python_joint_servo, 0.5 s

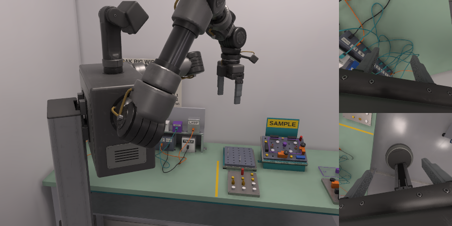R joints 153 -4 -135 101 -28 54 -161, 456 -29 559, 0 0 -100, 0 -100 0, 110. L joints 97 0 111 132 59 -13 -112, 297 514 256, -5 19 -98, -97 -26 0, 70. Torso joints 919. Base. Camera -115 -999 883, 32 89 -33, 94 -34 0
right.servo_j([2.671, -0.067, -2.358, 1.758, -0.489, 0.938, -2.803])
right.gripper.move(0.110)
left.servo_j([1.696, -0.002, 1.934, 2.302, 1.026, -0.225, -1.955])
left.gripper.move(0.070)
torso.move(0.919)
base.move(0.000, 0.000, 0.000)

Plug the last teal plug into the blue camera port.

right.servo_j([2.672, -0.065, -2.358, 1.760, -0.488, 0.936, -2.803])
left.servo_j([1.700, -0.024, 1.941, 2.340, 1.031, -0.222, -1.906])
